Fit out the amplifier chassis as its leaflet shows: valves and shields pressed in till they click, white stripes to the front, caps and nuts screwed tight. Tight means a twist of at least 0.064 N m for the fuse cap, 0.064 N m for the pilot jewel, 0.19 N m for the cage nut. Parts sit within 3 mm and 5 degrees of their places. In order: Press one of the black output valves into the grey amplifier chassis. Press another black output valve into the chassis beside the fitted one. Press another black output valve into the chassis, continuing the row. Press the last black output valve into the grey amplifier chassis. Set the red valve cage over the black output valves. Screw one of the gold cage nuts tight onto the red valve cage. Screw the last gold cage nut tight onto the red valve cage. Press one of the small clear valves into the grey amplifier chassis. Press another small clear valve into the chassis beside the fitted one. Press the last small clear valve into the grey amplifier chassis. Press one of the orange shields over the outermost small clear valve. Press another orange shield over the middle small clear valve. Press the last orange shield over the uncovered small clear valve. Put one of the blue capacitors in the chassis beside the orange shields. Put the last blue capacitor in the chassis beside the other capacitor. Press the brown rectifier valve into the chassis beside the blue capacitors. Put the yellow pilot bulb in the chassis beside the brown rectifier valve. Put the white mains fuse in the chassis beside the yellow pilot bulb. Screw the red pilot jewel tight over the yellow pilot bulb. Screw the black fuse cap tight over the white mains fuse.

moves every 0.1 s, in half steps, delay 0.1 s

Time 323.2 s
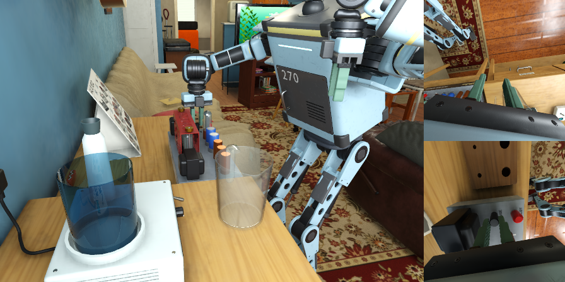C523 R486601519500600500595500532026e490556595 L571542410500600500485500401038e637517384

hold
R500500500500492500500
R500500500500450500500e494486504
R500500500500406500500
R500500502500386500500
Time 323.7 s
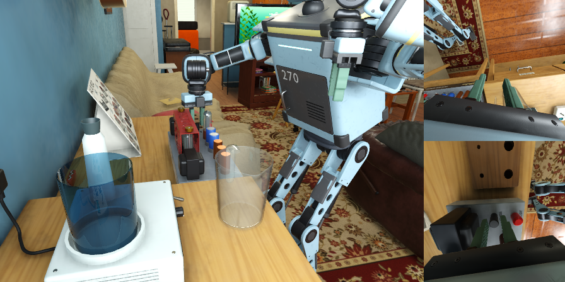C523 R486601519500600500589500546027e490555596 L571542410500600500485500401038e636517384

R500498500500382500500
R500498500500380500500
R500500500500382500500
R500502500500382500500
R500500500500382498500e494480502
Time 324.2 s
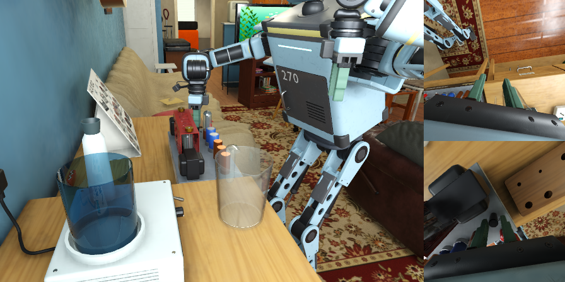C523 R486601519500600500500500600027e488551596 L571542410500600500485500401038e636517384

R500500500500382498500
R498498500500382500500
R500500500500384500500
R500500500498382500500
R500500500498380500500
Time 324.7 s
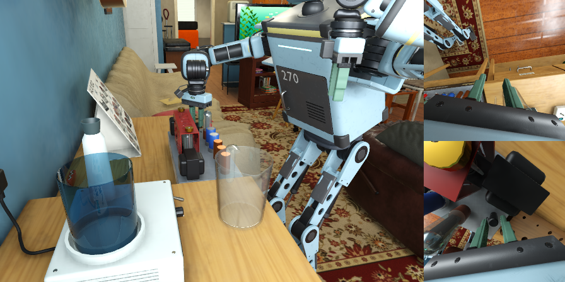C523 R486601519500600501411500546027e487547596 L571542410500600500485500401038e636517384

R500498500500382500500e496482500
R500500500500382500500
R500500500500382500500
R500502500500380500500
R500500500500380500500
